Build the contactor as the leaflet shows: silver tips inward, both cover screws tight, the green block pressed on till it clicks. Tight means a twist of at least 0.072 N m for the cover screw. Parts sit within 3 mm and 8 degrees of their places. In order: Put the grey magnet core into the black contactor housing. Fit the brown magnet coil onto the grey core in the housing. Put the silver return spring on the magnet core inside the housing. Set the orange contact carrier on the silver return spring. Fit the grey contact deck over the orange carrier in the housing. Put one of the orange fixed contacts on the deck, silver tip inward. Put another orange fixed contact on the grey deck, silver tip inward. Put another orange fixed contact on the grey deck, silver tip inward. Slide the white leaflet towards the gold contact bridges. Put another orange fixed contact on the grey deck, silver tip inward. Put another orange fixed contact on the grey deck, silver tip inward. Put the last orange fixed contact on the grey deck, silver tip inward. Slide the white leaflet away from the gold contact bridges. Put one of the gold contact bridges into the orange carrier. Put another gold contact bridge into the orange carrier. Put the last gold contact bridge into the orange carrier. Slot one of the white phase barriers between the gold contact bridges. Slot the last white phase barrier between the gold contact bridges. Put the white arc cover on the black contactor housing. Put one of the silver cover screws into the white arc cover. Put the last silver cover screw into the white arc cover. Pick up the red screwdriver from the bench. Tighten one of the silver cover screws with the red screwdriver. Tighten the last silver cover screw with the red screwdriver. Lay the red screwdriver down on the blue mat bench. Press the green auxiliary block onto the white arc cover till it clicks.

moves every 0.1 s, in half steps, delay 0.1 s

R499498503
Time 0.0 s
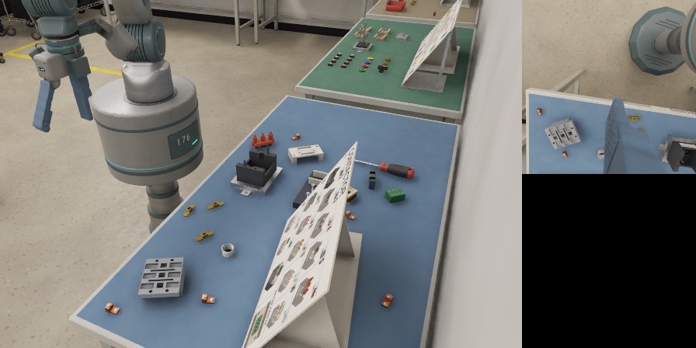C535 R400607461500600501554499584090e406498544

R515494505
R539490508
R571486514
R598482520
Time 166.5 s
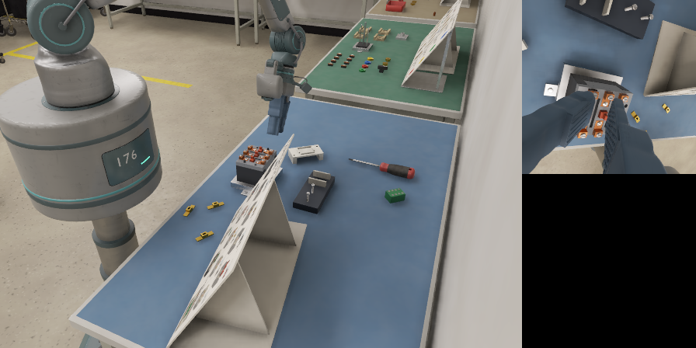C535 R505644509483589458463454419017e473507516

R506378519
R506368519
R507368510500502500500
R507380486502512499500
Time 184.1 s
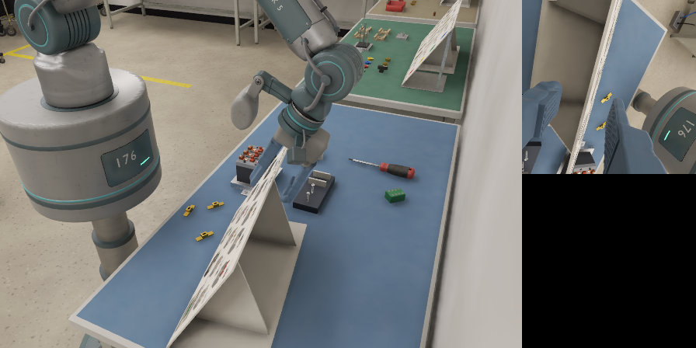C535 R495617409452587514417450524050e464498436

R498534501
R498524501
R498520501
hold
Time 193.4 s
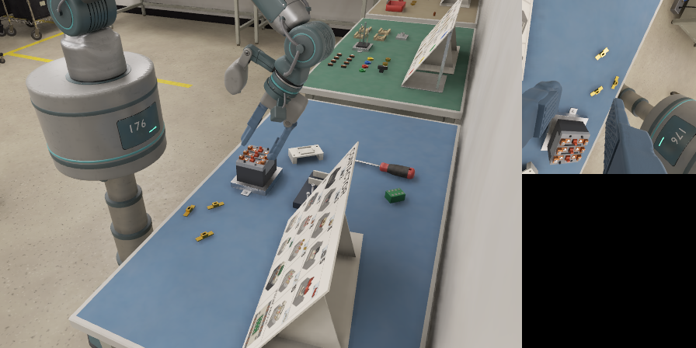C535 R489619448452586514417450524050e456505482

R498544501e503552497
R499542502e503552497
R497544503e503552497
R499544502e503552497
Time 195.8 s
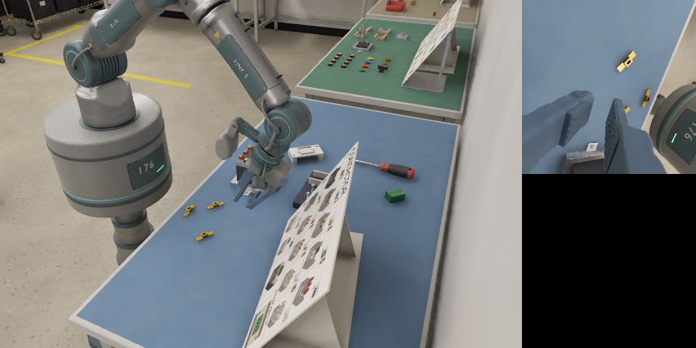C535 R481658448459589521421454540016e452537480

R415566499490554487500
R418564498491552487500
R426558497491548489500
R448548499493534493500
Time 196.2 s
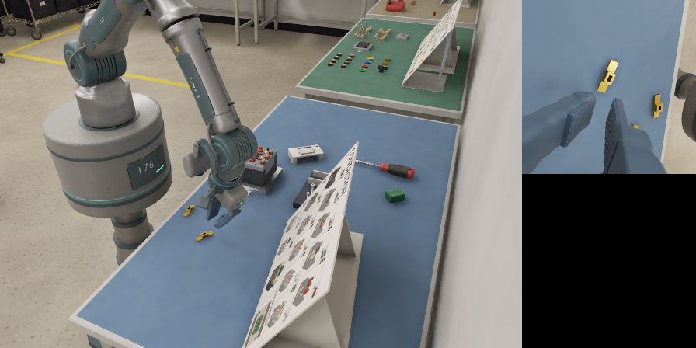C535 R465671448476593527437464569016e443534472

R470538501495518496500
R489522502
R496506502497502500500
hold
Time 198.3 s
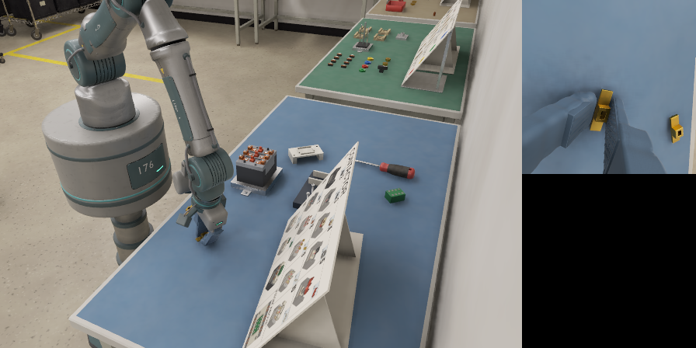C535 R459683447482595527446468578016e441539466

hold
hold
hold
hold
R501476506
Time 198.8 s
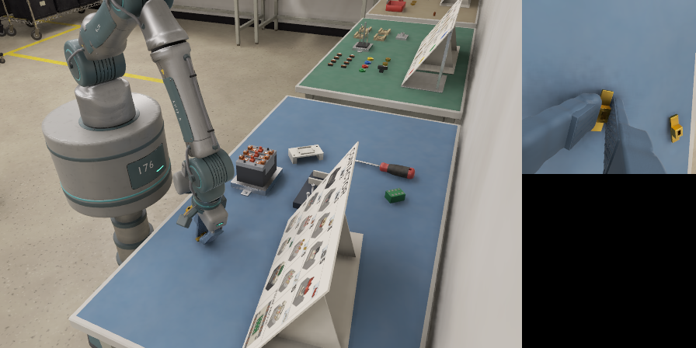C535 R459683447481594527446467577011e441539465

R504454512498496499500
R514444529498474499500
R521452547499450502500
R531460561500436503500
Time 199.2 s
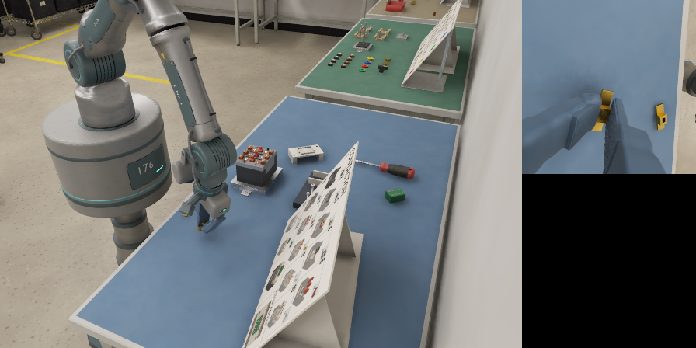C535 R461675451479595524437468571011e440534470

R534464565500432503500
R535466567501432502500
R534464566500432500500
R534464566500432500500
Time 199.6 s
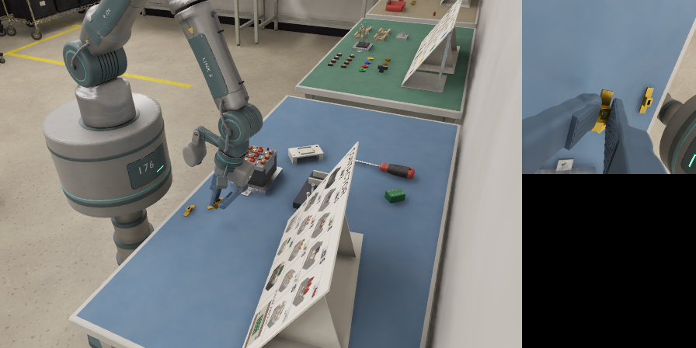C535 R468668463469594512412467534011e446528484

R536464566500432500500
R537466566500432502500
R536466566500432502500
R538464564500432500500
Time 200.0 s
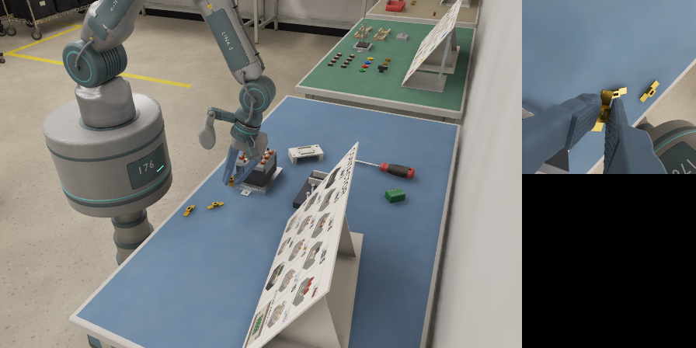C535 R475662476467594495407466489011e448522499

R537464564500432500500
R538464564500432500500
R538466566500432500500
R538466565500432500500
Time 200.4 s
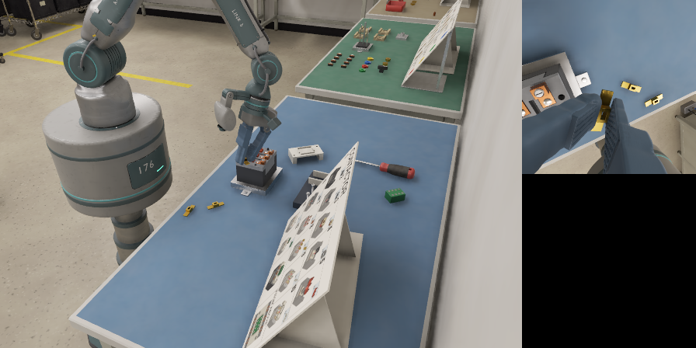C535 R484655489472594480423466446011e448517513

R537468563500434500500
R533484557501440499500
R528506546500450497500
R515530528501470497500
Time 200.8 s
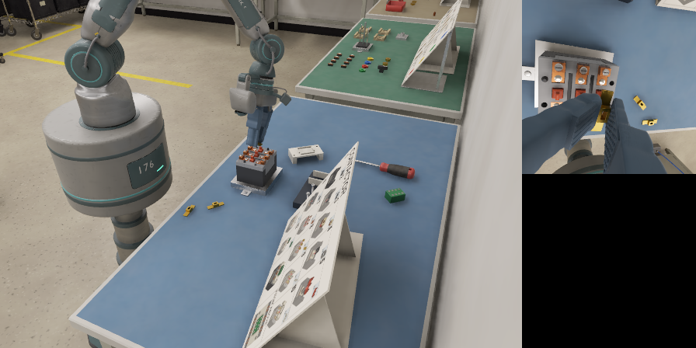C535 R491650501484594470454466418011e445514524

R504540512
R498528501502498499500
R497510499
R498498501500500500500
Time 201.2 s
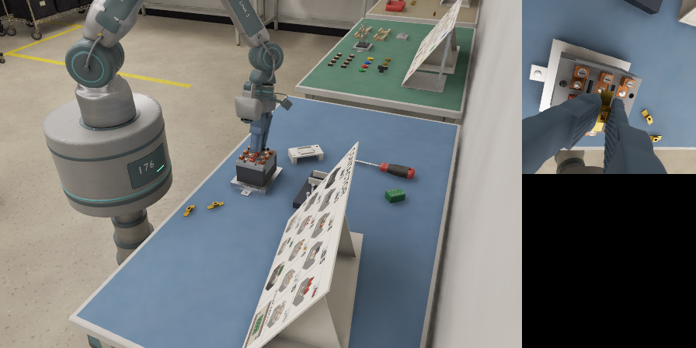C535 R493657504487594469462466414011e449517527

hold
hold
R495498498
R493502499
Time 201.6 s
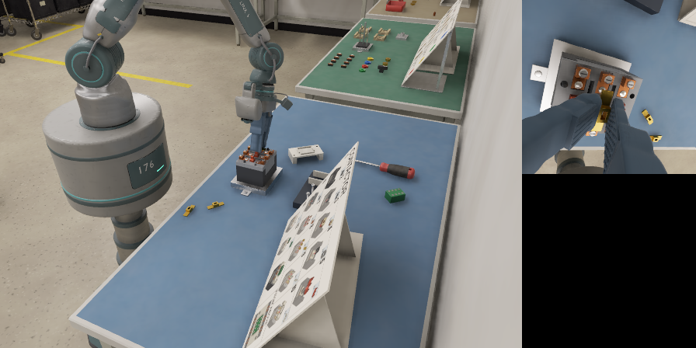C535 R493657504487594468461466414011e449517527

R493504499
R493506499498500501500
R493506499
R496506500
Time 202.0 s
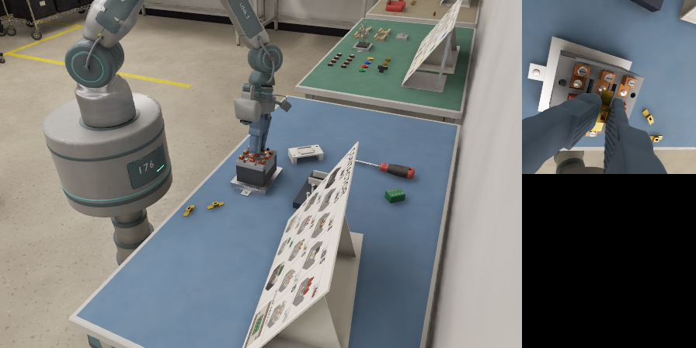C535 R492658504486594468462465415011e449517527

R497506499
R497508499
hold
R498500501
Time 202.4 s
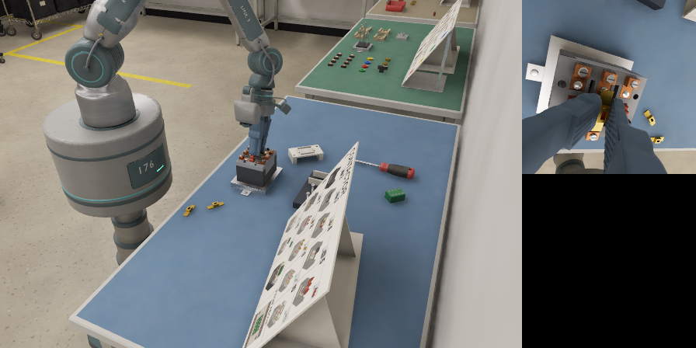C535 R492660504486594468462465415011e451518527

hold
hold
R497498499
hold
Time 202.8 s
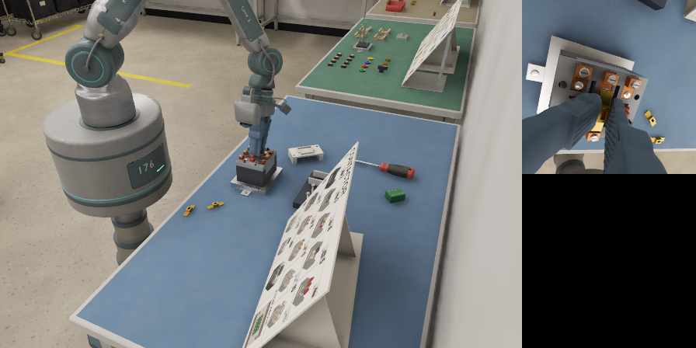C535 R492660504486594468462465415011e451519527

hold
R497498499
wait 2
R499496498500500500514
R499496498500500500505
hold
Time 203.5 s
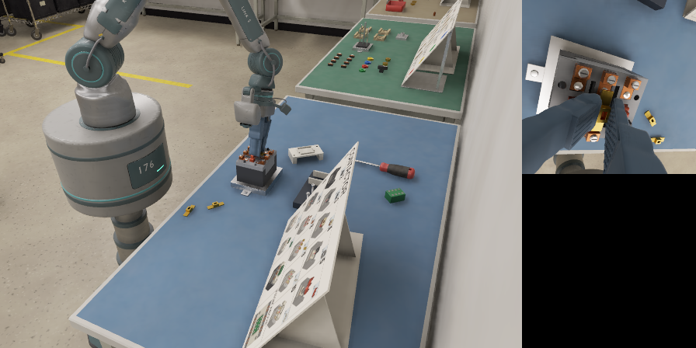C535 R492660504486594468462465415011e451519527

hold
hold
hold
hold
R498492501
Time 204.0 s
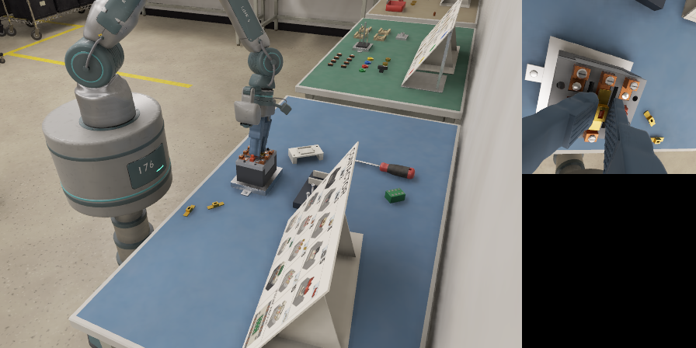C535 R492660503486594468462465415014e451519527

R498484501
R498472501
R496460500
R489440494
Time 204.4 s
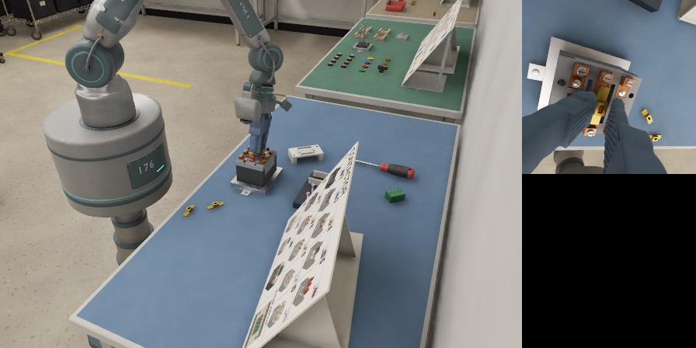C535 R492657504486594468461465415016e449517527

R481426487500506500500
R462452473502530499500
R443492462502556499500
R428528450501572502500
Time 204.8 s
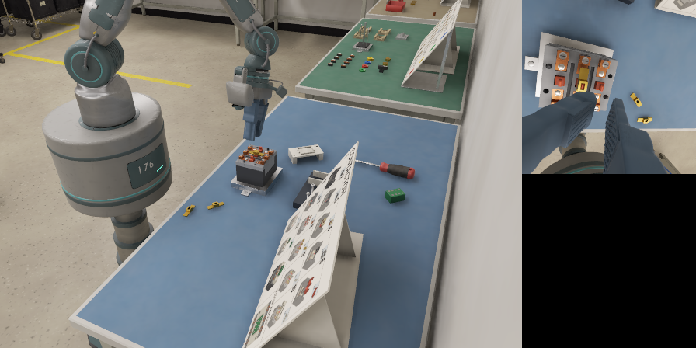C535 R489646501485594469455466418016e440511525

R423542446501574502500
R419546444500572500500
R418546445501572498500
R420546447501572498500
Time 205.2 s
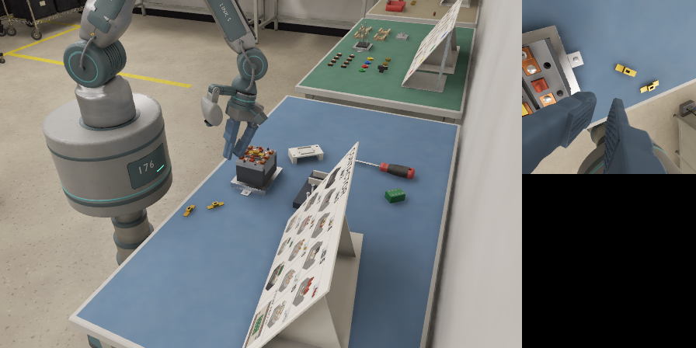C535 R472655490471594483417466455016e442513516

R419548447500572500500
R423546446500572500500
R424546448500572500500
R428546450500568498500
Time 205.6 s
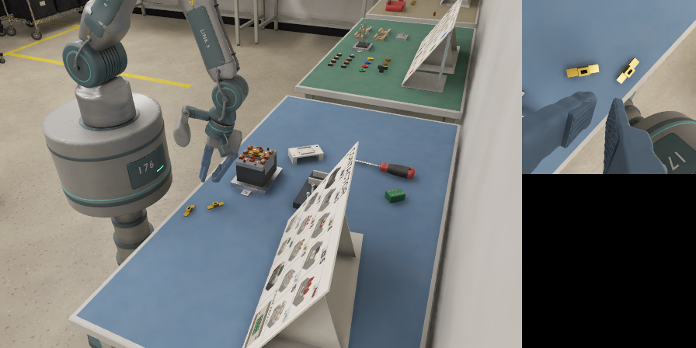C535 R458664480467594498406467495016e443517500

R438548457500562498500
R458550472500540500500
R479550488
R493532498
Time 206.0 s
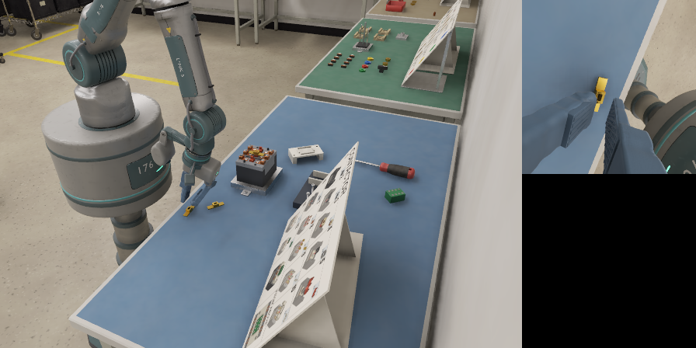C535 R446675471470594513412467535016e441523484

hold
hold
hold
hold
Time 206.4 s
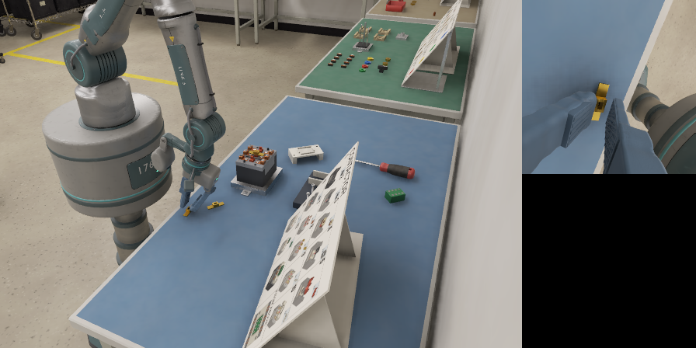C535 R445678471470594512412467535016e443527482

hold
R501498502
R501498504
hold
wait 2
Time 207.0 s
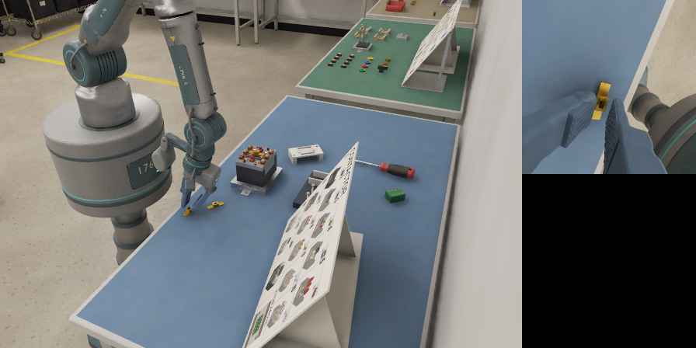C535 R446678472470594512412467535016e443527482

R499500498499502498500
R499504498497504499500
R497512499
R496516502500502500500
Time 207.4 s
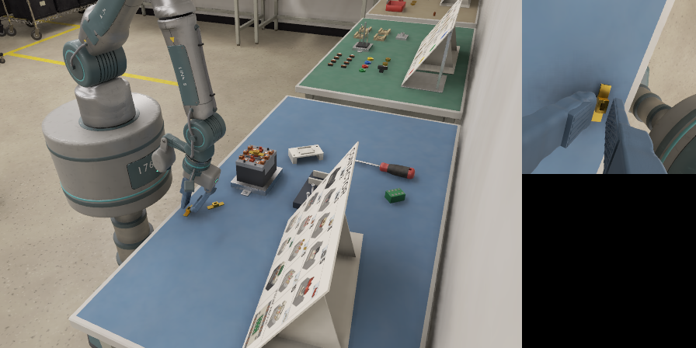C535 R446679471470595512412468536016e443527482

R494516502
R494512502
R497510503
R497508503
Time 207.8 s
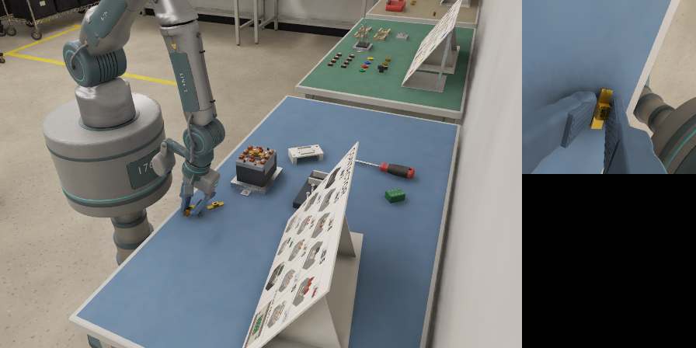C535 R445682471470595513413468537016e445529480

hold
R498502501
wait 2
R498500501
R500498500500500500492
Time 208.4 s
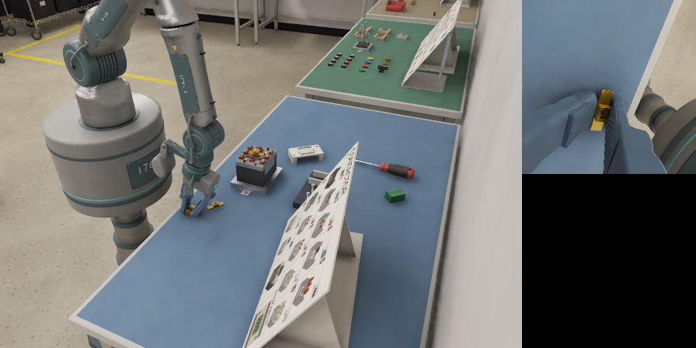C535 R445683471471595512413468537015e445530480

R500498500500500500492
R498498501498500501485
hold
hold
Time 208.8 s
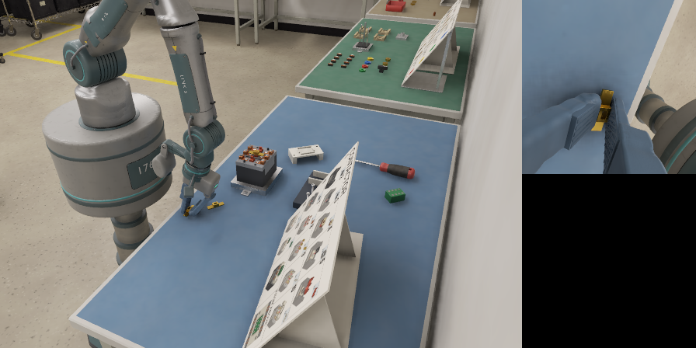C535 R445683471470595512413468537011e445530480

hold
R508480508500508500500
R520462516500520500500
R540450531500542500500
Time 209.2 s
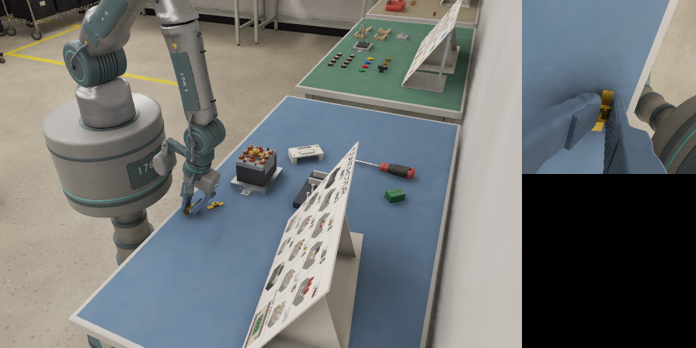C535 R446681472471595513414468540011e445529480

R557450543502560499500
R570448551502570499500
R573446552503574498500
R572444552504574499500
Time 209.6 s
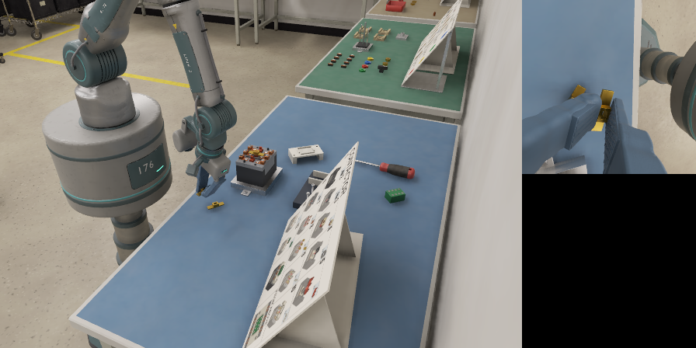C535 R456672479476595521433468567011e442523487

R572444551504576498500
R574446552503576499500
R574446550503576499500
R575444551503574497500
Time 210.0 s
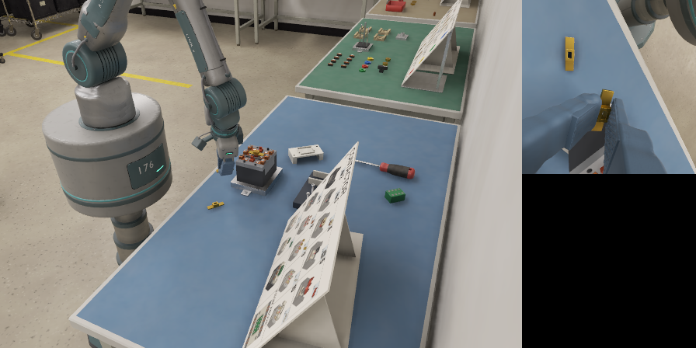C535 R473660491492595531482468593011e439517495

R574446548503574496500
R568462544502570498500
R557484537502562498500
R535516524501538498500
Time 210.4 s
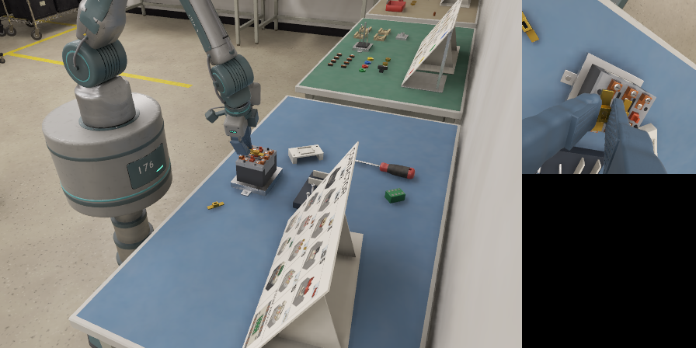C535 R488652500508595531529468590011e435512503

R515536512499516498500
R502532504
R498512501
hold
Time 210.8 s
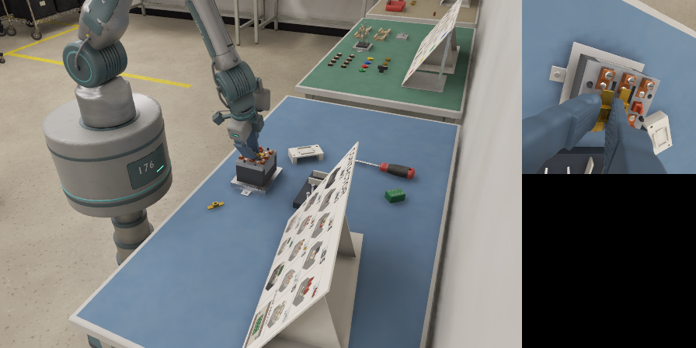C535 R491657502513595530539467586011e439514504

hold
hold
R500500500502502499500
R499502503
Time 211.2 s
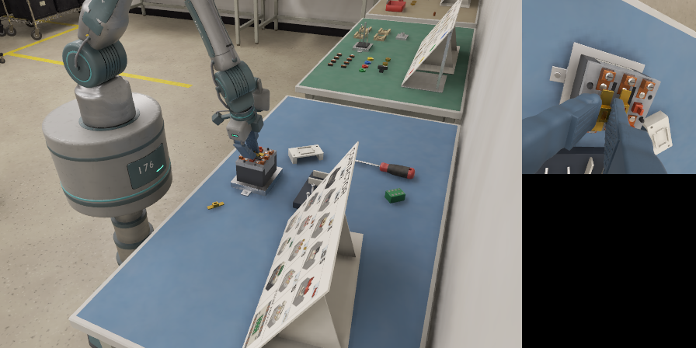C535 R491657502513595530539467586011e439514504

R499506503503502501500
R497506503
R498508501
R498508501
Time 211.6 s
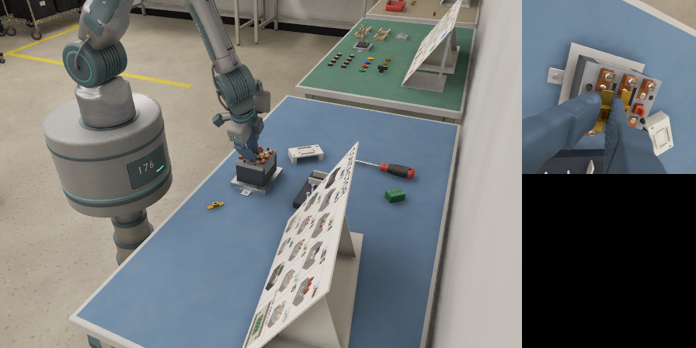C535 R491659502513594531540466585011e440515503

R498506501
hold
hold
hold
hold
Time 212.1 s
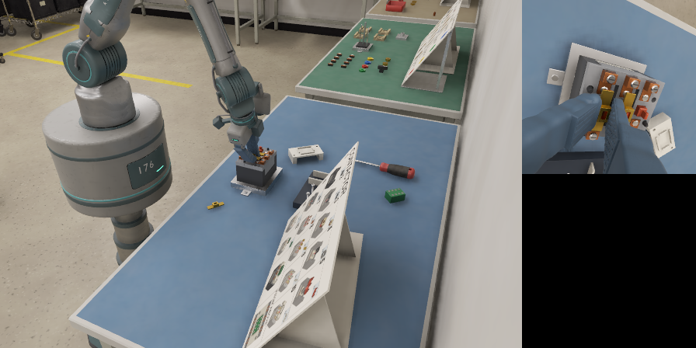C535 R491660502513594531540466585011e442516502

hold
R496498500
hold
hold
hold
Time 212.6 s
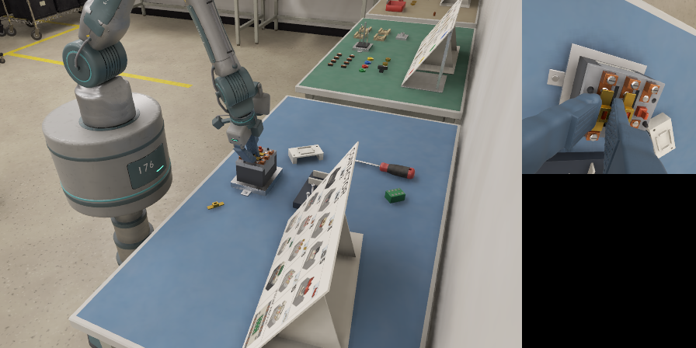C535 R491660502513594531540466585011e441516502

R498496501500500500515
R498494501500502500505
hold
hold
hold
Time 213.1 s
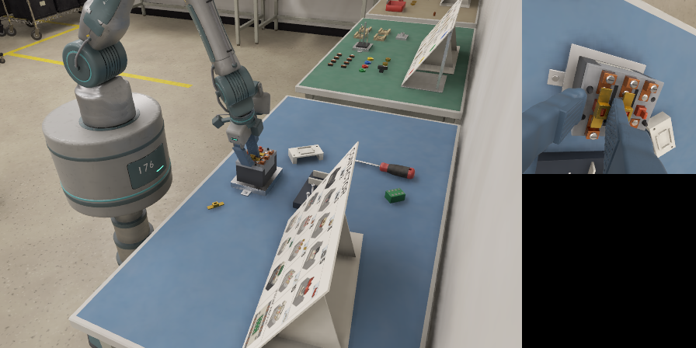C535 R491659502513594531541466585025e441515502

hold
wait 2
R498492501
R497486499
R497486499
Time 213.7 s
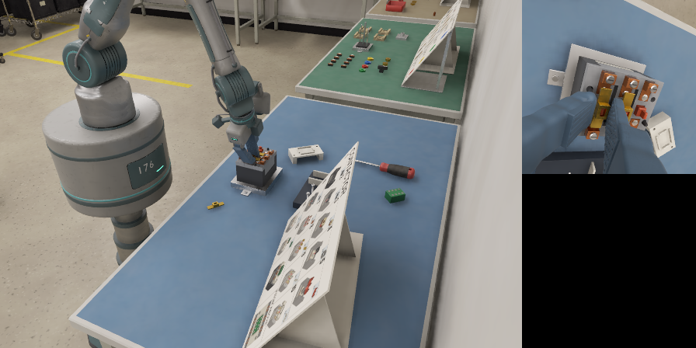C535 R491659502513594531541466585016e441515502

hold
hold
hold
R498492501
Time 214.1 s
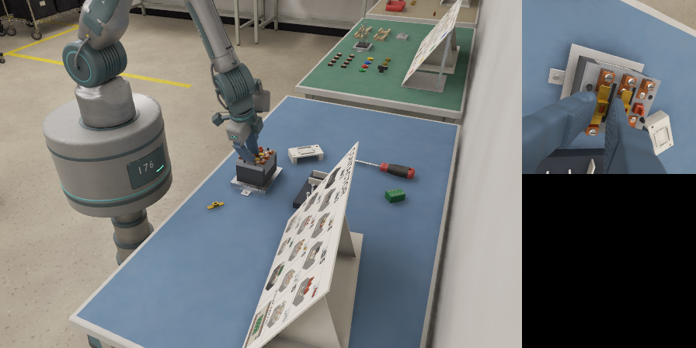C535 R491658502513594531541466585016e440514503

R498486501
R498480501
R497474499499498498500
R489462492499492498500
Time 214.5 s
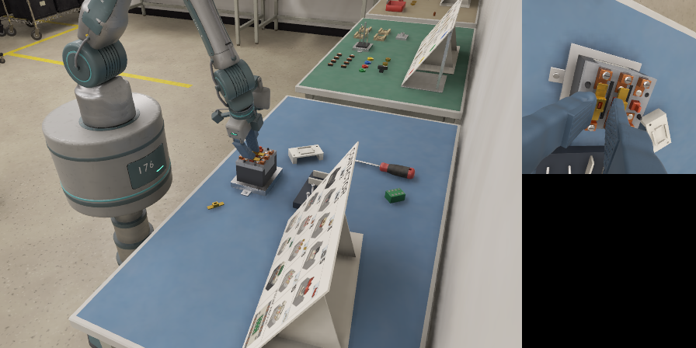C535 R491656502513594531541466585016e438513504

R476458482500482500500
R458488464500464500500
R442526448500446500500
R432550438500436500500
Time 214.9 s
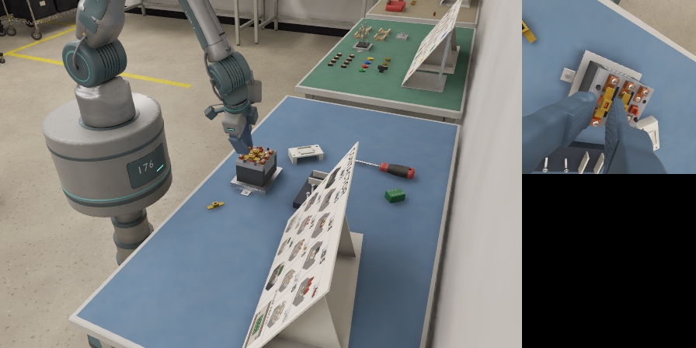C535 R485651497508594533524466591016e433510503

R429554435498432500500
R426556436498432500500
R430558438498436500500
R441564449498446502500
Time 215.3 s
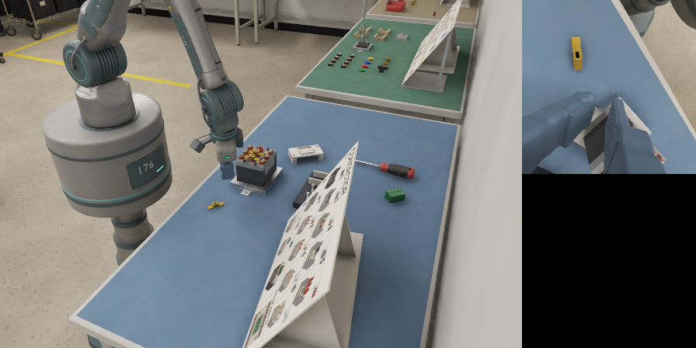C535 R473661486496594534486466593016e438517492

R456570462496460501500
R475566480497476501500
R488554493
R496530500
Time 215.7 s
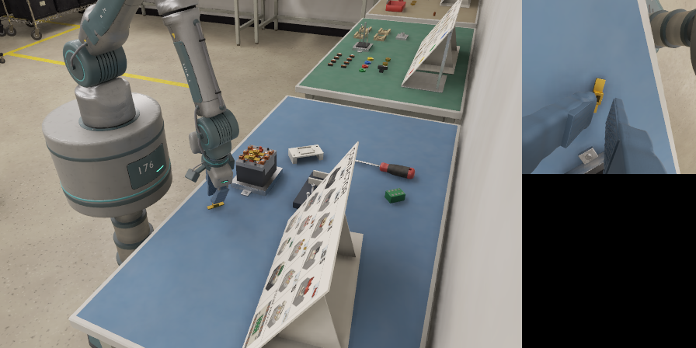C535 R464675477486594531458466584016e443526482

hold
hold
hold
hold
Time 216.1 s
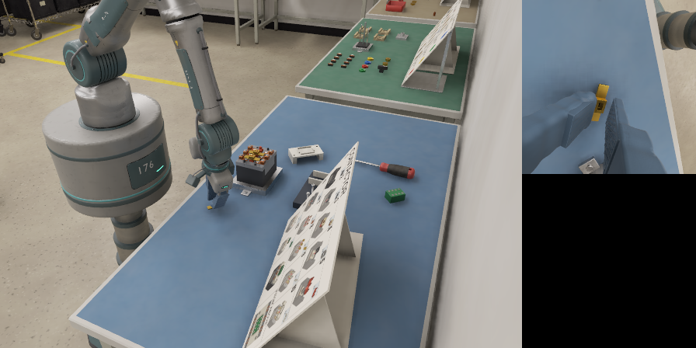C535 R464678477486594530458467585016e445529481

R500502500498502499500
R500506500
R499512502497502501500
R498516504
R497516505
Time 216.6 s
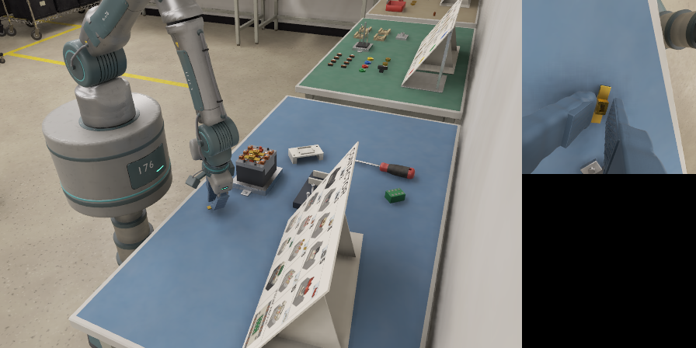C535 R464680477486595529459468585016e446530480

R497512505
R498508504
R498508504
hold
